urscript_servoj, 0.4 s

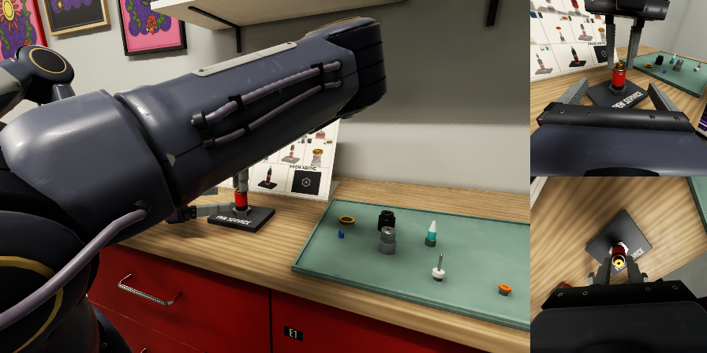R joints 20 66 67 80 -73 90 -90, 541 -98 90, 0 0 -100, -61 -79 0, 28. L joints 3 66 15 120 149 68 -31, 502 -61 64, 73 -68 -9, -68 -73 0, 110. Torso joints 531. Base. Camera 16 -403 288, 87 40 -29, 41 -91 -3
servoj([0.3434, 1.1474, 1.1691, 1.3933, -1.2791, 1.5640, -1.5691]) # right
rq_move(190) # right
servoj([0.0531, 1.1561, 0.2667, 2.0858, 2.6077, 1.1828, -0.5398]) # left
rq_move(0) # left
set_torso([0.531])
set_base([0.000, 0.000, 0.0000])

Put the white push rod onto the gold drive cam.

servoj([0.3550, 1.0946, 1.1970, 1.3903, -1.2393, 1.6028, -1.5908]) # right
servoj([0.0522, 1.1516, 0.2683, 2.0880, 2.6103, 1.1808, -0.5394]) # left
set_torso([0.529])
